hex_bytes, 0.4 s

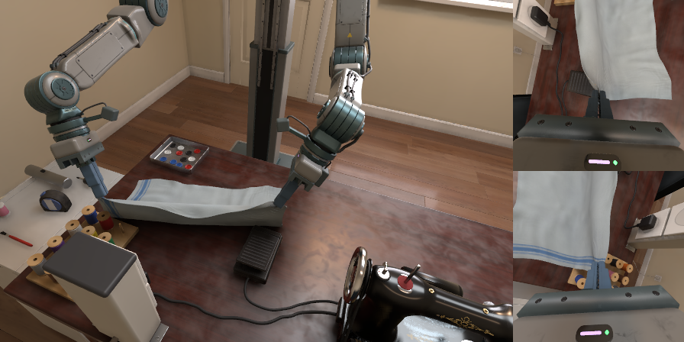R -308 468 430, 31 87 -39, 13 -44 -89, 2. L 76 471 423, -46 86 -21, 20 33 92, 2. Camera 597, 4 68 74, 100 -5 0

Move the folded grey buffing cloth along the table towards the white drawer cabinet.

8AB5CD7B89FC8F0569FFF86FA148286A882CA9FFFF
